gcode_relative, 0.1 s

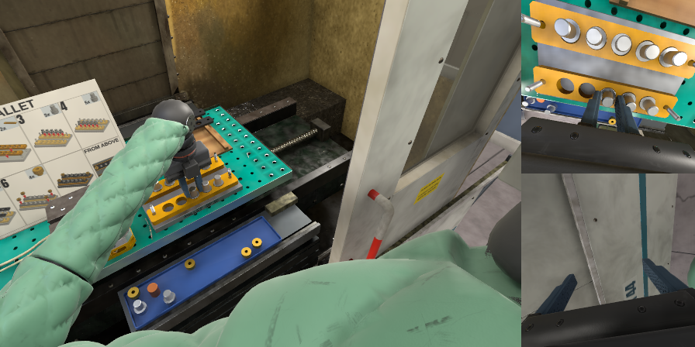R 240 -275 724, 81 8 -58, -57 -10 -81, 110. L 698 281 1002, 0 0 -100, 8 -100 0, 24. Base. Camera 135 370 1568, 64 -32 -70, -49 -87 -4

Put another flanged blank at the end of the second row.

T2 G91 G1 X-0.1 Y0.2 Z5.2
